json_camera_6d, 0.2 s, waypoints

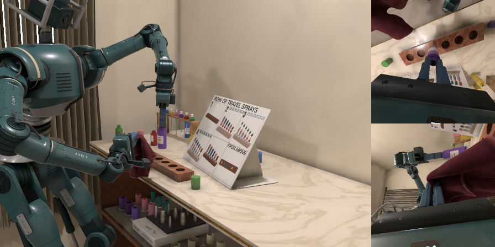R -173 46 1417, 24 -44 87, 8 90 43, 5. L -88 0 1585, -5 98 19, 3 -19 98, 15. Base. Camera 497, 0 -98 -20
{"right": {"position": [-0.173, 0.046, 1.417], "rotation": [0.969, 0.034, -0.246, 0.078, 0.899, 0.432], "gripper": 0.005}, "left": {"position": [-0.088, 0.000, 1.585], "rotation": [-0.998, -0.057, 0.015, 0.025, -0.188, 0.982], "gripper": 0.015}, "base": [0.000, 0.000, 0.000]}

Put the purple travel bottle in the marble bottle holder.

{"right": {"position": [-0.172, 0.047, 1.416], "rotation": [0.967, 0.034, -0.251, 0.081, 0.897, 0.434], "gripper": 0.000}, "left": {"position": [-0.083, 0.035, 1.592], "rotation": [-0.968, -0.090, 0.233, 0.245, -0.171, 0.954], "gripper": 0.000}, "base": [0.000, 0.000, -0.001]}
